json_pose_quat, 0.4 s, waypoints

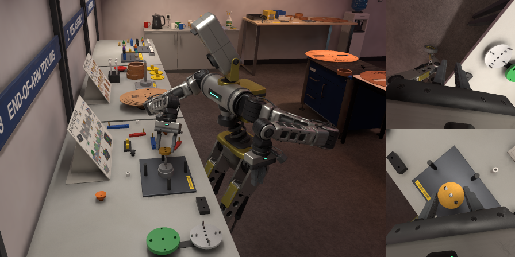R 377 38 142, 30 35 -89, 75 -66 0, 57. L 199 470 187, 0 0 -100, 100 6 0, 20. Base. Camera 875 1262 877, -42 -80 -43, -89 45 2
{"right": {"position": [0.377, 0.038, 0.142], "rotation": [0.099, -0.885, -0.403, -0.213], "gripper": 0.057}, "left": {"position": [0.199, 0.470, 0.187], "rotation": [0.001, 0.687, 0.727, 0.001], "gripper": 0.020}, "base": [0.000, 0.000, 0.000]}

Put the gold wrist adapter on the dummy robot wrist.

{"right": {"position": [0.376, 0.039, 0.134], "rotation": [0.098, -0.884, -0.404, -0.212], "gripper": 0.047}}
